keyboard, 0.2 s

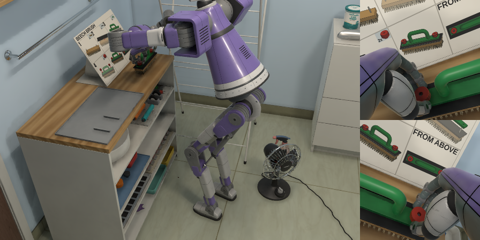R -201 1013 2105, -6 98 -16, -91 1 40, 20, tips 14 29 124, 23 64 125, 6 64 125, -10 40 64. L -253 1013 1952, 2 99 16, 99 1 -14, 20, tips 16 -29 124, 23 -65 125, 7 -64 125, -10 -40 63. Base. Camera 1081, -2 59 81, 100 3 0

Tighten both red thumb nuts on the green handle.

R> a1 e21 x15 middle 0 -1 0 ring 0 0 -2 L> s1 e21 x15 thumb -1 -1 0 index 0 2 -1 middle 0 1 0 ring 0 0 -3
